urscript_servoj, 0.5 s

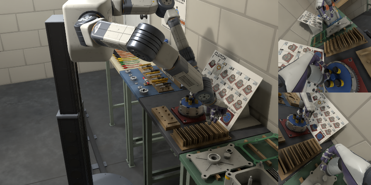R joints 103 51 -145 90 -38 13 129, 566 -297 1022, 0 0 -100, 71 70 0, 10, tips 15 34 124, 23 59 125, 6 59 126, -10 40 66, -21 39 59. L joints 88 19 -128 88 55 -20 46, 552 3 976, 0 2 -100, -61 79 2, 6, tips 17 -31 124, 16 -61 126, 7 -44 69, -10 -40 61, -22 -40 55. Torso joints 899. Base. Camera 291 -1412 1746, -2 89 -46, 100 1 -2
servoj([1.8043, 0.8891, -2.5276, 1.5739, -0.6714, 0.2279, 2.2597]) # right
rq_move(228) # right
set_thumb([0.015, 0.034, 0.124]) # right
set_index([0.023, 0.059, 0.125]) # right
set_middle([0.006, 0.059, 0.126]) # right
set_ring([-0.010, 0.040, 0.066]) # right
set_little([-0.021, 0.039, 0.059]) # right
servoj([1.5273, 0.3261, -2.2288, 1.5292, 0.9635, -0.3524, 0.8060]) # left
rq_move(239) # left
set_thumb([0.017, -0.031, 0.124]) # left
set_index([0.016, -0.061, 0.126]) # left
set_middle([0.007, -0.044, 0.069]) # left
set_ring([-0.010, -0.040, 0.061]) # left
set_little([-0.022, -0.040, 0.055]) # left
set_torso([0.899])
set_base([0.000, 0.000, 0.0000])

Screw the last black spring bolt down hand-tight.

set_thumb([0.016, 0.035, 0.124]) # right
servoj([1.5310, 0.3297, -2.2311, 1.5320, 0.9661, -0.3511, 0.8039]) # left
rq_move(225) # left
set_thumb([0.015, -0.028, 0.124]) # left
set_index([0.015, -0.066, 0.125]) # left
set_middle([0.006, -0.043, 0.074]) # left
set_ring([-0.010, -0.041, 0.066]) # left
set_little([-0.022, -0.040, 0.059]) # left
set_base([0.000, 0.000, 0.0001])
